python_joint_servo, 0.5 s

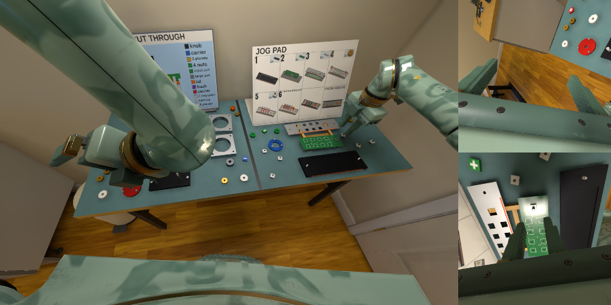R joints 78 46 -68 62 -139 106 53, 592 -406 864, 1 2 -100, -96 -28 -2, 28. L joints 152 0 -134 138 156 -105 140, 291 242 1047, 3 85 -53, 20 -52 -83, 110. Torso joints 288. Base. Camera 158 3 1312, 56 3 -83, 5 -100 0
right.servo_j([1.354, 0.801, -1.181, 1.077, -2.426, 1.848, 0.928])
right.gripper.move(0.028)
left.servo_j([2.653, -0.008, -2.340, 2.406, 2.730, -1.835, 2.435])
left.gripper.move(0.110)
torso.move(0.288)
base.move(0.000, 0.000, 0.000)

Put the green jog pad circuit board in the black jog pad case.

right.servo_j([1.347, 0.766, -1.164, 0.999, -2.437, 1.831, 1.015])
